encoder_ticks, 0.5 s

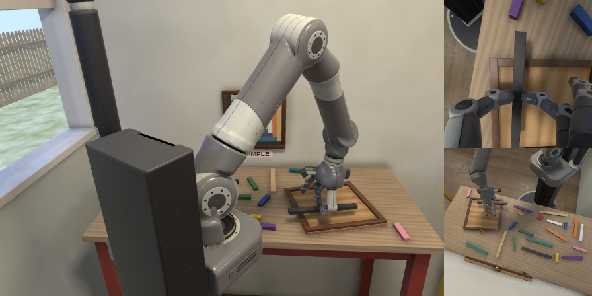R joints 23 35 14 112 -13 45 -68, 532 -59 910, -6 14 -99, 69 72 6, 12, tips 0 -19 158, 30 105 171, 0 16 160, -30 105 171. Torso joints 805. Base. Camera -383 -481 1573, 66 63 -40, 67 -74 -6
2314,2445,2211,3328,1903,2559,1272,12,0,-19,158,30,105,171,0,16,160,-30,105,171,805,0,0,2048

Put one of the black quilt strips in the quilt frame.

2357,2505,2193,3228,1865,2618,1192,0,0,-17,157,30,105,171,0,13,159,-30,105,171,805,0,0,2048
